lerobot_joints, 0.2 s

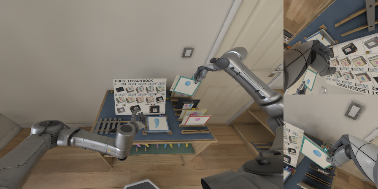R joints 22 71 1 107 73 -81 39, 606 -504 1098, -4 28 -96, 98 -17 -9, 0, tips 17 41 133, 25 57 135, 6 56 134, -11 54 131. L joints 56 29 -95 126 -10 -77 -56, 520 -77 971, 97 -25 1, 12 48 87, 36, tips 14 -25 134, 26 -77 136, 7 -77 135, -11 -43 71. Torso joints 763. Base. Head -12 41. Camera 137 -20 1469, 73 -15 -66, -20 -98 0
{"right_j1.pos": 22.0, "right_j2.pos": 71.1, "right_j3.pos": 0.7, "right_j4.pos": 107.0, "right_j5.pos": 72.5, "right_j6.pos": -81.5, "right_j7.pos": 39.2, "right_grip.pos": 0, "right_thumb_x.pos": 17.0, "right_thumb_y.pos": 40.8, "right_thumb_z.pos": 133.4, "right_index_x.pos": 24.6, "right_index_y.pos": 57.1, "right_index_z.pos": 135.3, "right_middle_x.pos": 6.1, "right_middle_y.pos": 56.0, "right_middle_z.pos": 133.7, "right_ring_x.pos": -10.8, "right_ring_y.pos": 54.1, "right_ring_z.pos": 131.3, "left_j1.pos": 56.4, "left_j2.pos": 28.5, "left_j3.pos": -94.9, "left_j4.pos": 126.2, "left_j5.pos": -9.8, "left_j6.pos": -77.0, "left_j7.pos": -55.7, "left_grip.pos": 35, "left_thumb_x.pos": 14.3, "left_thumb_y.pos": -24.6, "left_thumb_z.pos": 134.1, "left_index_x.pos": 26.0, "left_index_y.pos": -77.2, "left_index_z.pos": 135.7, "left_middle_x.pos": 6.5, "left_middle_y.pos": -77.0, "left_middle_z.pos": 135.1, "left_ring_x.pos": -10.9, "left_ring_y.pos": -43.2, "left_ring_z.pos": 71.1, "t1.pos": 763.3, "forward.pos": 0.0, "left.pos": 0.0, "turn_left.pos": 0.0, "pan.pos": -11.8, "tilt.pos": 41.5}

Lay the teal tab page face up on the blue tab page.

{"right_j1.pos": 20.7, "right_j2.pos": 70.1, "right_j3.pos": 2.5, "right_j4.pos": 107.9, "right_j5.pos": 74.7, "right_j6.pos": -81.2, "right_j7.pos": 41.3, "right_grip.pos": 0, "right_thumb_x.pos": 17.0, "right_thumb_y.pos": 63.0, "right_thumb_z.pos": 124.5, "right_index_x.pos": 22.0, "right_index_y.pos": 43.6, "right_index_z.pos": 129.4, "right_middle_x.pos": 6.4, "right_middle_y.pos": 51.6, "right_middle_z.pos": 131.3, "right_ring_x.pos": -11.5, "right_ring_y.pos": 49.9, "right_ring_z.pos": 129.1, "left_j1.pos": 58.1, "left_j2.pos": 29.7, "left_j3.pos": -98.4, "left_j4.pos": 125.3, "left_j5.pos": -14.3, "left_j6.pos": -75.3, "left_j7.pos": -59.6, "left_grip.pos": 35, "left_thumb_x.pos": 13.8, "left_thumb_y.pos": -24.5, "left_thumb_z.pos": 134.1, "left_index_x.pos": 25.9, "left_index_y.pos": -77.2, "left_index_z.pos": 135.7, "left_middle_x.pos": 6.3, "left_middle_y.pos": -77.2, "left_middle_z.pos": 135.0, "left_ring_x.pos": -10.9, "left_ring_y.pos": -43.7, "left_ring_z.pos": 70.5, "t1.pos": 763.3, "forward.pos": 0.0, "left.pos": 0.0, "turn_left.pos": 0.0, "pan.pos": -11.8, "tilt.pos": 41.5}
